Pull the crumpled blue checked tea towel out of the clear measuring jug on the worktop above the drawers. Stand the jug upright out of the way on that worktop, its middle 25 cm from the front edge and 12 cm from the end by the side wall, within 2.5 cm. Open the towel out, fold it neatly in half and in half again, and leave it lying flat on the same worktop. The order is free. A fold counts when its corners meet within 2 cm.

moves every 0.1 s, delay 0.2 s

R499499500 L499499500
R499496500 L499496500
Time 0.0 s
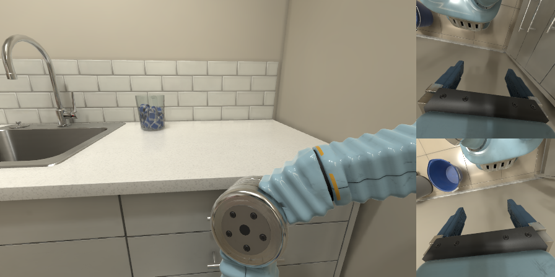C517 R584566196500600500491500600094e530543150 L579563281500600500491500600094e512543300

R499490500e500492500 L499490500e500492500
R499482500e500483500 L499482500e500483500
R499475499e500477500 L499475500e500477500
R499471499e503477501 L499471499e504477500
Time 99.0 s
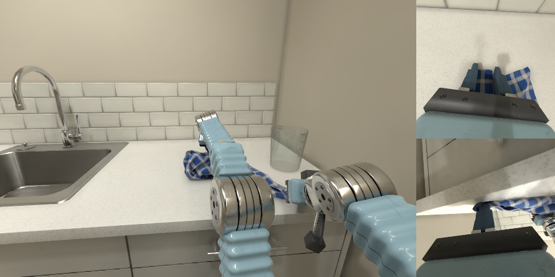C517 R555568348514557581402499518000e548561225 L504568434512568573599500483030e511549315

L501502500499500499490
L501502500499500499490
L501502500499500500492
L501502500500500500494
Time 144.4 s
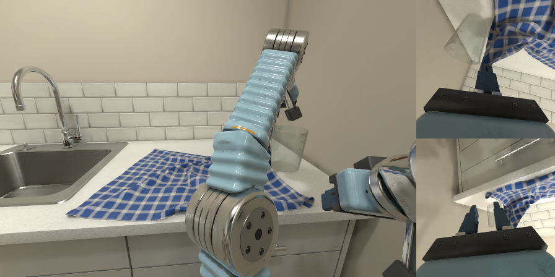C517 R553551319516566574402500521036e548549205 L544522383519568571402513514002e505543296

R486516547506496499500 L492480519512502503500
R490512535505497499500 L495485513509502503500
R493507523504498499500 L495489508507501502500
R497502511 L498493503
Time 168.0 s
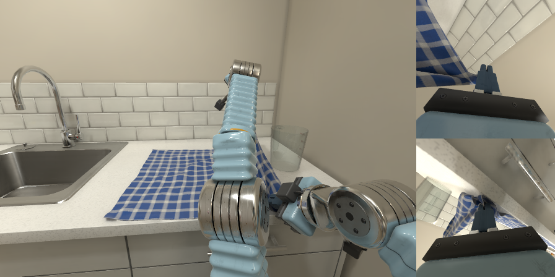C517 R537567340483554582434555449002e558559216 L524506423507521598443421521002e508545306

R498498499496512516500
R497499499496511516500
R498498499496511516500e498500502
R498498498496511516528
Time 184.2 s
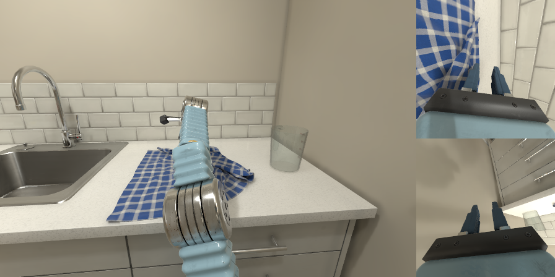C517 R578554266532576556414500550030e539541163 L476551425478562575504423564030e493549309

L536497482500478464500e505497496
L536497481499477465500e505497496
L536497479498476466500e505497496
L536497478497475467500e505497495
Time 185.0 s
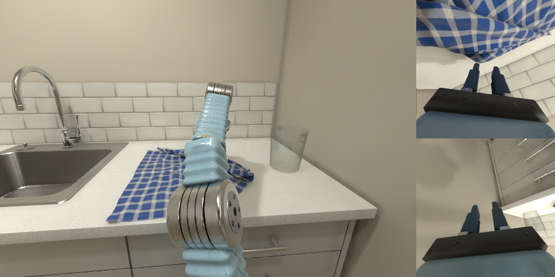C517 R578554266532576556414500550030e539541163 L505550409496576564410469532030e497546304

L532497474492474474500
L530498473491473475500
L528498473491474478500
L526497473491475480500
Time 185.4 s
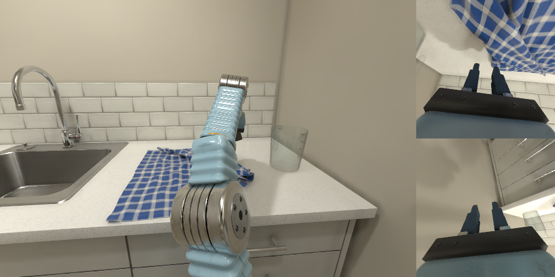C517 R578554266532576556414500550030e539541163 L518549399503583556400506496030e499545303

L523497474492476482500
L522498475492476484500
L519498476492477485500
L518498477492479487500
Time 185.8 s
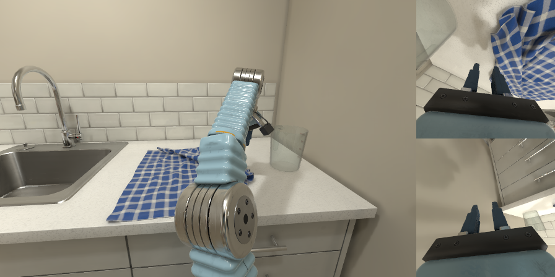C517 R578554266532576556414500550030e539541163 L527548389507587548412528461030e500545301

L515498478492481489500e507497496
L514498480493483491500
L511498483494484492500
L510498485495486493500
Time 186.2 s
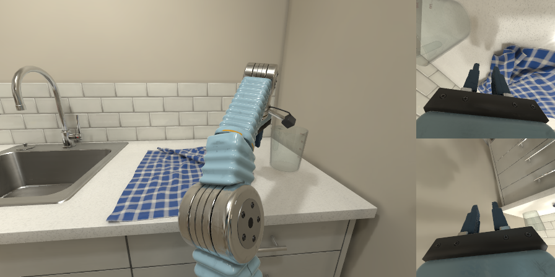C517 R578554266532576556414500550030e539541163 L534548381508591541432535436030e502544299

L508498486496488495500
L506498489496490496500
L504498491497493497500
L502498494498495498500
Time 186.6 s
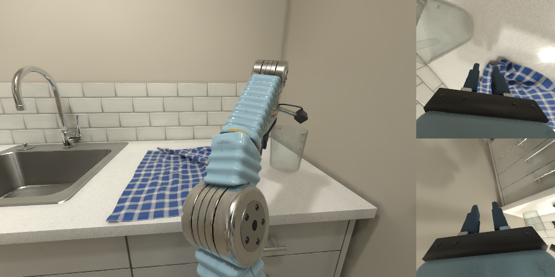C517 R578554266532576556414500550030e539541163 L538548375508593537447535423030e503543299

L501498495
hold
hold
hold
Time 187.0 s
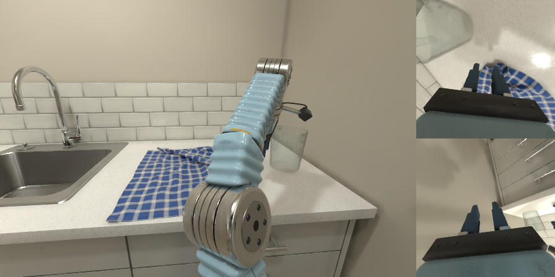C517 R578554266532576556414500550030e539541163 L538548374508593536451535420030e503543299

hold
hold
L499498499
L498498499
hold
L499498499
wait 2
L497502503499502502505
L494507507498505505500
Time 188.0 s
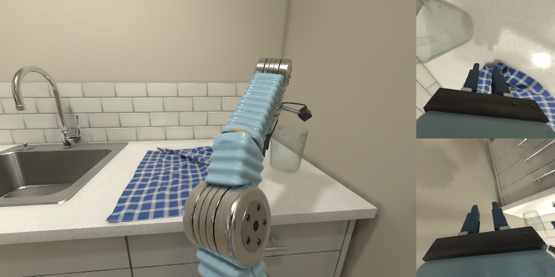C517 R578554266532576556414500550030e539541163 L538548374508593536451535420030e503543299

L490513513497508509500
L487517517496510511500
L485519519495511512500
L485520519495512513500
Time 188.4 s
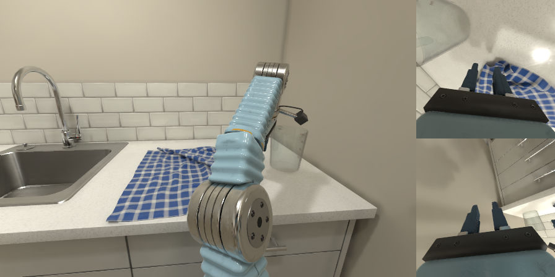C517 R578554266532576556413500550030e539541163 L536552378503595532442528423035e507544302

L486519519494512512500
L486519519494512512500
L488520516495510509500
L490520511496508507500
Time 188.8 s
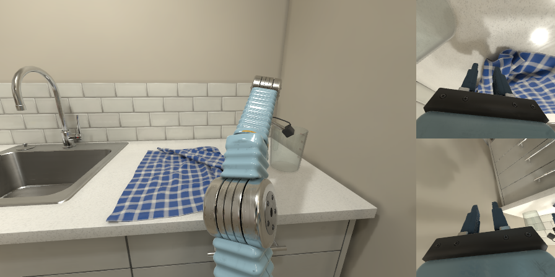C517 R578554266532576556413500550030e539541163 L530561386491597524427511433035e513546309

L494516505498504504500
L498511501499502502500
L500504499
hold
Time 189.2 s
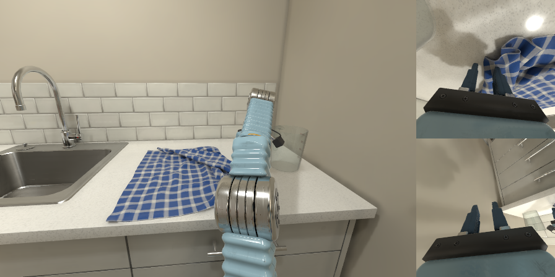C517 R578554266532576556413500550030e539541163 L527569390485597521420500440035e513547310

hold
L499499499
hold
hold
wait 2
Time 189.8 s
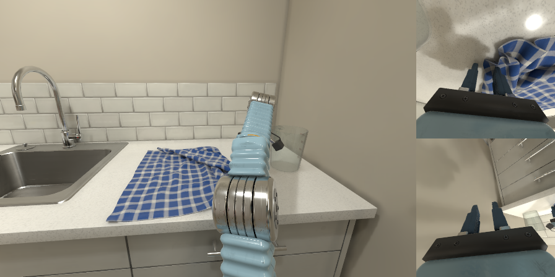C517 R578554266532576556414500550030e539541163 L527570391485597521420500440035e513547310

L499499499
L499500500
hold
L499500500
hold
L499501499500500500465
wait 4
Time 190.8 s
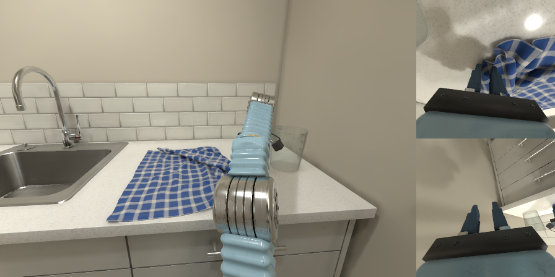C517 R578554266532576556414500550030e539541163 L527570390485597520420500440008e513547310

hold
L500500500
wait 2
L499500500
hold
L499497499501500498500
L500491497502501495500
L499481494505501491500
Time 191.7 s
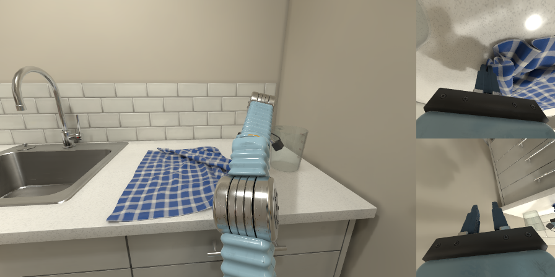C517 R578554266532576556414500550030e539541163 L527570391485597520420500440002e513547310

L498471491507502488500
L494461490510503489500
L490455491513504493500
L485451492517504497500
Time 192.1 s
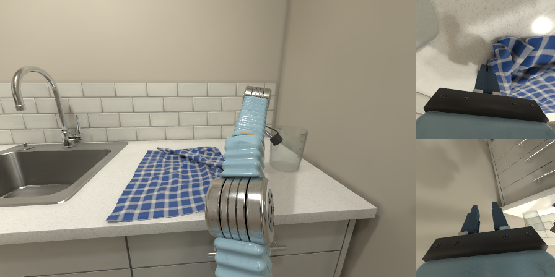C517 R578554266532576556414500550030e539541163 L527562388498596528420515442002e508545305

L482448492519503500500
L480447491519503503500
L478448490519503505500
L472453487517503507500
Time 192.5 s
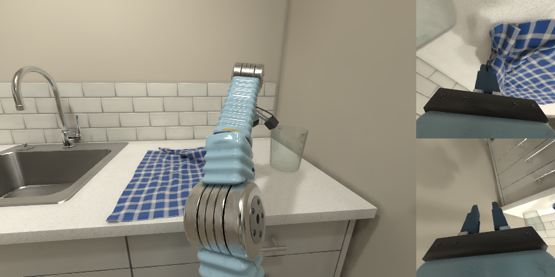C517 R578554266532576556414500550030e539541163 L521542385503587549418530451002e502543298

L466457482515503510500
L460464477511503513500
L456468474509503515500
L454474473506502516500
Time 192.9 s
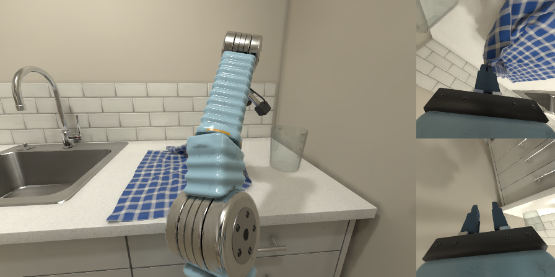C517 R578554266532576556414500550030e539541163 L509525380496574567412530462002e497543291

L454481472503501517500
L456493471497501516500
L457505470491501514500
L458514469486501512500
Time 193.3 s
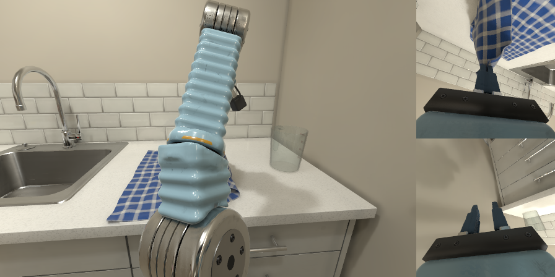C517 R578554266532576556414500550030e539541163 L491516369483567572406512467002e491543282

L457519466483501511500
L458522465482501509500
L458525465481502508500e491503484
L461529467481503505500e497501480
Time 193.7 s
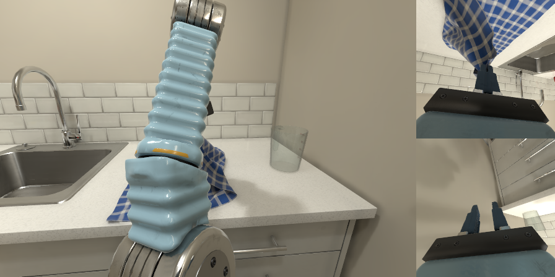C517 R578554266532576556413500550030e539541163 L474522356472576559406490469002e486544277

L464534468481503502500e501501478
L469540470482503499500e500502479
L473543472483504496500e497504480
L477542476486505493500e489507482
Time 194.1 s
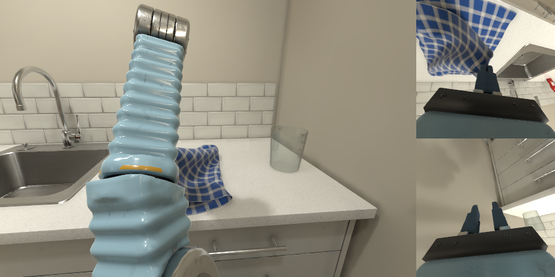C517 R578554266532576556414500550030e539541163 L458535344470587539405477477002e485545268

L480539481491505490500
L485533488498505488500
L490527494503505487500
L494519498505504488500
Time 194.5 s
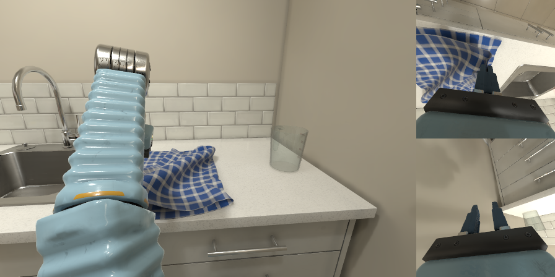C517 R578554266532576556413500550030e539541163 L449552335481595526402484487002e479548261

L496512500505502491500
L498505500503501495500
hold
hold
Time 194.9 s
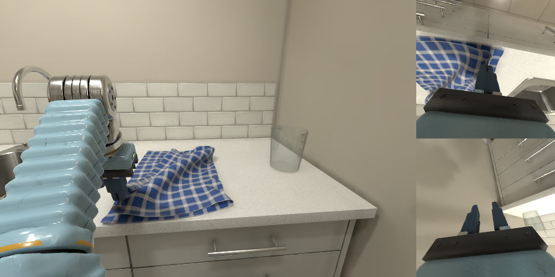C517 R578554266532576556413500550030e539541163 L447560335497595532400500491002e472553256

L500499499
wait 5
L498501498499500500500
L495503497497500500500
L493508496495500500500
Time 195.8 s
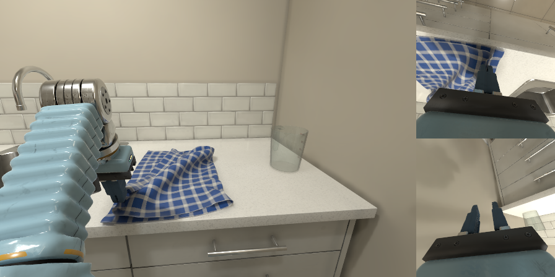C517 R578554266532576556414500550030e539541163 L447561334497595532400500491002e472553256

L492512495493500500500
L494515495492500500500
L496515496492500499529
L498511498494500499500
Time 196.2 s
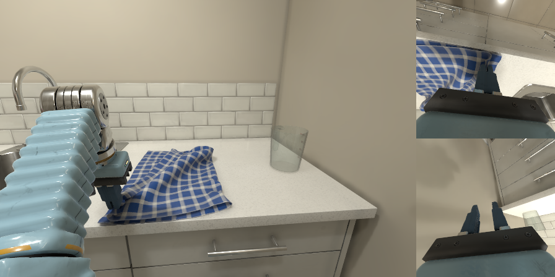C517 R578554266532576556413500550030e539541163 L444565333498597524400500491002e471553258

L499507498496500500500
L500501499
L501496500501500500500
L502487501506500500500
